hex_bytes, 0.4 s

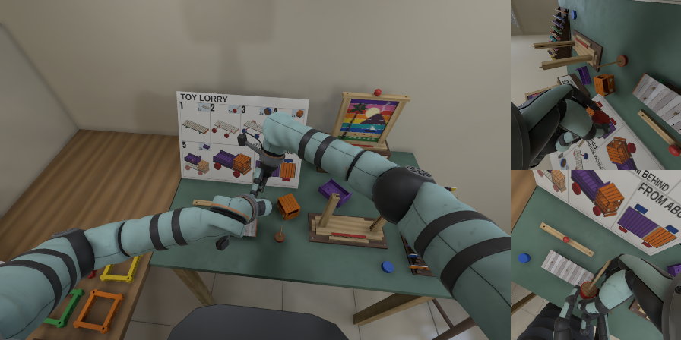R -6 546 358, -37 58 -73, 15 81 57, 30, tips 13 10 105, 12 69 105, 5 37 62. L -7 551 343, -27 67 70, -96 -25 -13, 15, tips 13 -20 104, 13 -57 105, 6 -38 53. Base. Head 6 49. Camera 685, 0 77 64, 100 0 0

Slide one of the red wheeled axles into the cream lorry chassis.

72E7B45997DA7D17789E980080080080080080080080080085F7F97F380481F807FE8800800800800800800800800800800800800800800
